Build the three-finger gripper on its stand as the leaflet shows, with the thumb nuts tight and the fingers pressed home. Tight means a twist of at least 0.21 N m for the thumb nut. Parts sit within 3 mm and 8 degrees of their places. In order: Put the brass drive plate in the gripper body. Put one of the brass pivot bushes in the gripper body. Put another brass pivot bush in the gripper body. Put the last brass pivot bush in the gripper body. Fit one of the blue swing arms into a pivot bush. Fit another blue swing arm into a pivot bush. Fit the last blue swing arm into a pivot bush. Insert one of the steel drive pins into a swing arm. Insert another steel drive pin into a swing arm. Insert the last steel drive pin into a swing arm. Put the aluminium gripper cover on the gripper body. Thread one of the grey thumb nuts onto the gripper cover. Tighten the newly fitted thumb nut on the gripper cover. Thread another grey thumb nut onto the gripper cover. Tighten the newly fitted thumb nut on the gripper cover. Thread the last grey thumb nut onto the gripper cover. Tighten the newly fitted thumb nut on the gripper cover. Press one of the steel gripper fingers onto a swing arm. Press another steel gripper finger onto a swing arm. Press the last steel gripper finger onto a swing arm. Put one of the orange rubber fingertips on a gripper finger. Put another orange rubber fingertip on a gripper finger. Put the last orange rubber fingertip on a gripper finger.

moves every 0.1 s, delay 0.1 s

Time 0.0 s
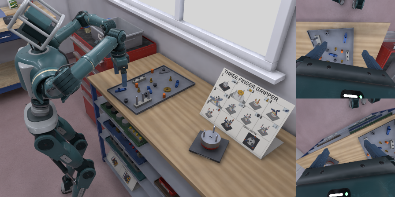C537 R463675519499600500463500593110e420639460 L443700607500600500463500593110e396655665

hold
L498500502
L495500505500498500500
L492500509500497500500
L489500513500497500500
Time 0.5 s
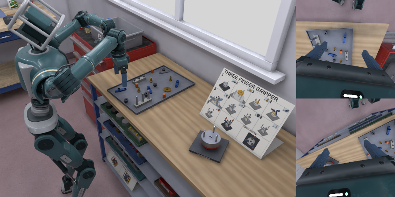C537 R463675519499600500463500593110e420639460 L442700609500600500461500592110e396656666

L485500516500495500500
L481500520500494500500
L476500525500493500500
L471499529500491500500
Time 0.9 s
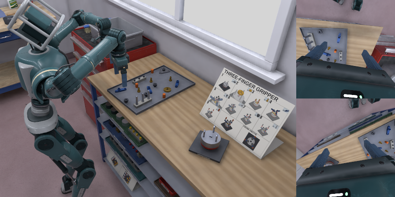C537 R463675519499600500463500593110e420639460 L436700615500600500455500589110e389656673

L468499532500490501500e463502525
L467499534500490501500
L468500534500490500500
L470501532500490501500
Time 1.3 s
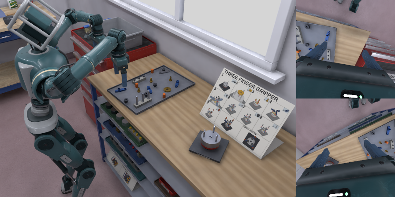C537 R463675519499600500463500593110e420639460 L421700631500600500441500581110e373658685

L472501529500491501500
L475501525500492500500
L479500520501494500500
L484500516501495501500
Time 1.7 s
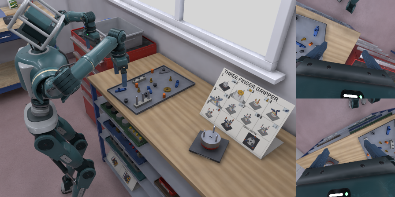C537 R463675519499600500463500593110e420639460 L409700644500600500431501572110e356663692

L489500513500496501500
L492499510500497500500e486501502
L494499506
hold
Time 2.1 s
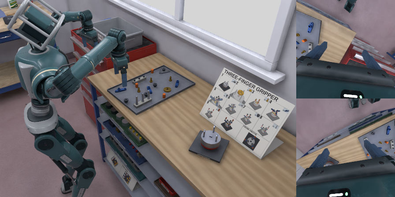C537 R463674519499600500463500593110e420639460 L404700649500600500427500568110e348665694

hold
hold
hold
R500497500 L500497500
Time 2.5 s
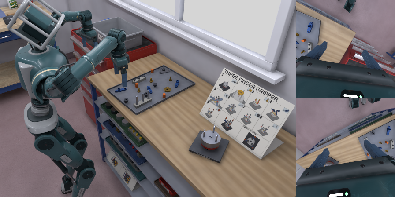C537 R463675519499600500463500593110e420639459 L404700649500600500427500568110e347665694

R500490500e500491500 L500490500e500490500
R500482500e500482500 L500483500e500481500
R500479500e500478500 L500480500e500478500
R500482500e500481500 L500482500e500480500
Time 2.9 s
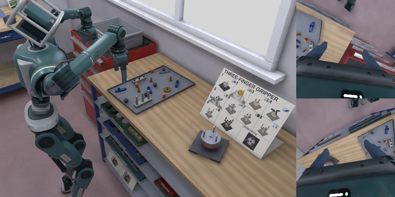C537 R463669519499600500463500593110e420635460 L404694649500600500427500568110e347661694

R500488500e500487500 L500488500e500487500
hold
hold
hold
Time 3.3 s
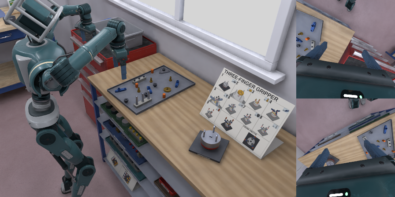C537 R463665519499600500463500593110e420629460 L404690649500600500427500568110e347655694

hold
hold
B500498506
B501493518
B502486532
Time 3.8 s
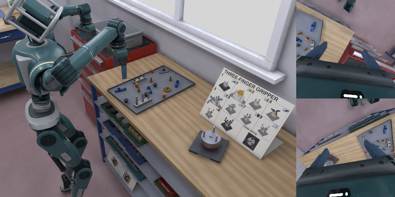C537 R463664520499600500461500592110e421629460 L403690649500600500426500567110e346655694

B503481545
B504477556
B505473564
B506471569
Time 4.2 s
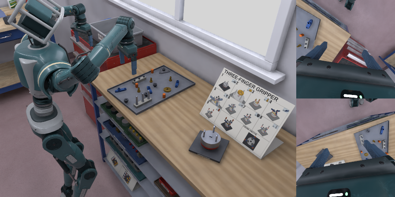C537 R473664529499600499448500585110e438629463 L394690649500600500417500556110e333655685

B506471570
B505472569
B505474563
B504478555
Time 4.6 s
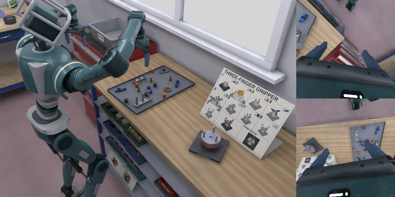C537 R485665546499600499431500572110e464629474 L382690645500600500407500536110e314655668

B503482545
B502487532
B501493518
hold
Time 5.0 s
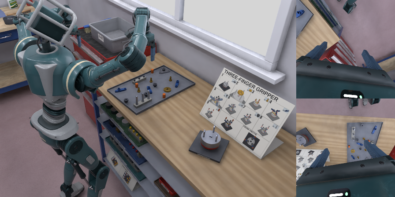C537 R490665556499600499423500563110e480629484 L375690642500600500403500525110e304655655

B500500501
B501499501
B501498504
B500497506
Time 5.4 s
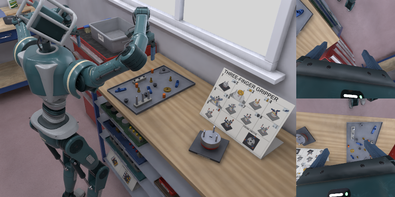C537 R490664557499600499422500563110e482629485 L375690642500600500403500524110e303655654

B500497508
B500496509
B501496510
B501495511
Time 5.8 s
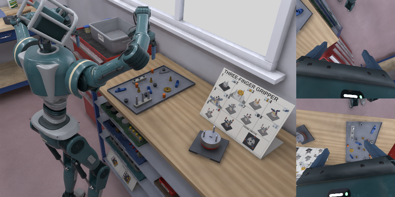C537 R490664559499600499420500561110e484629487 L373690641500600500402500521110e302655651

B501495512
B500495513
B501494514
B501494515
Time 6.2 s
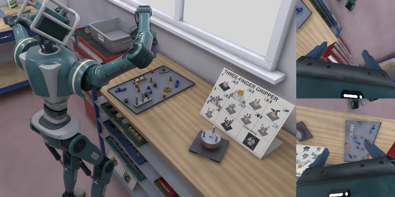C537 R492665563499600499418500558110e488629490 L371690640500600500402500518110e299655648

B501494516
B501493516
B501493516
B501493517
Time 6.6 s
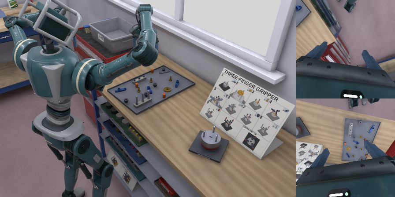C537 R493664567499600499415500553110e492629494 L369690639500600500401500513110e297655643

B501493517
B501493517
B501493517
B501493517
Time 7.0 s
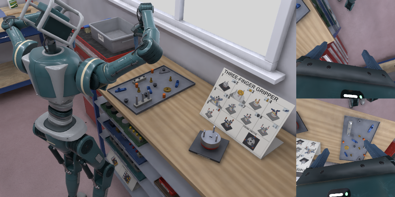C537 R494665572499600499413500549110e497629499 L366690637500600500400500508110e294655637

B501493517
B501493516
B501493515
B501494515
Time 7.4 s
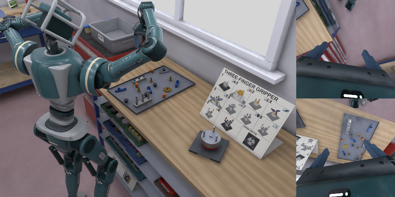C537 R495665577499600499410500544110e502629504 L364690635500600500400500502110e292655631

B501495514
B500495513
B500495512
B501495511
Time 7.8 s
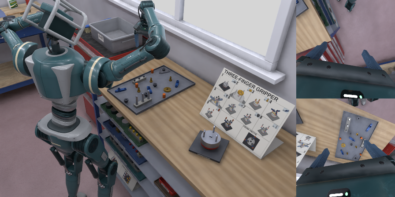C537 R495665581499600499409500540110e506629508 L362690633500600500400500498110e290655626

B501496510
B500496509
B500497507
B501498505
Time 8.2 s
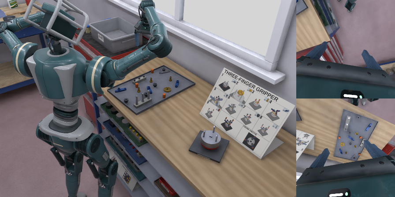C537 R496665583499600499407500538110e508629512 L361690632500600500400500495110e289655623

B501499504
B500499503
hold
hold
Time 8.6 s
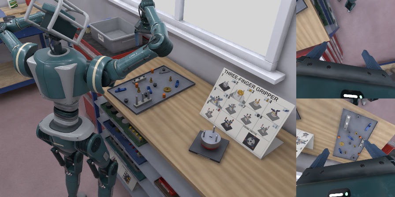C537 R496665585499600499407500537110e509629513 L360690632500600500400500494110e289655621

hold
hold
hold
hold
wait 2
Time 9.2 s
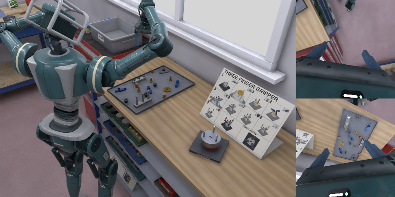C537 R496665584499600499407500537110e509629513 L360690632500600500400500494110e289655621

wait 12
R501500500500501500500
R504500499501503500500
R508501497501506501500
R511501496501508501500e501503492
R513501495502510501500
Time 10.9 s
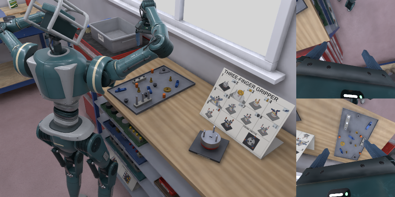C537 R497665584499600500408499540110e510630512 L360690632500600500400500494110e289655621

R515502494503513502500e501506487
R519504493503515503500
R521505491503517503500e502509485
R523507490502518503500
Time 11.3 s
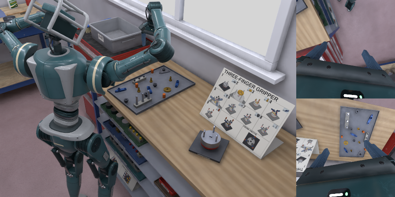C537 R504666581496600504419494558110e511633507 L360690631500600500400500494110e289655621

R523509490503520504500e502513484
R524512489503521506500e502514483
R524514489503522507500
R523517490502523507500e504520486
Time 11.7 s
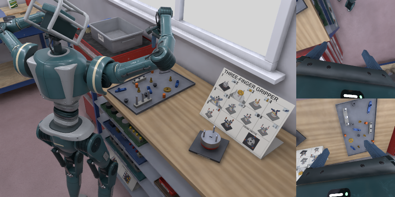C537 R515670576491599511440486579110e512639499 L360690632500600500400500494110e289655621

R522521491501523508500
R520523493501523509500e504523490
R518527495500522509500
R515529498499522510500
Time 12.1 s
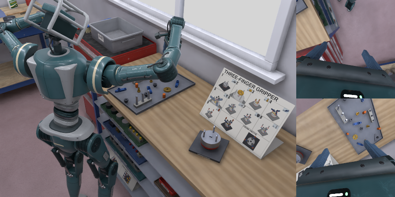C537 R524679572483597518474478594110e514650494 L360690632500600500400500494110e289656621

R512531502499521511500e507527499
R509533505498520510500e508530503
R504534509496519510500e507527507
R501534513495518510500e507525511
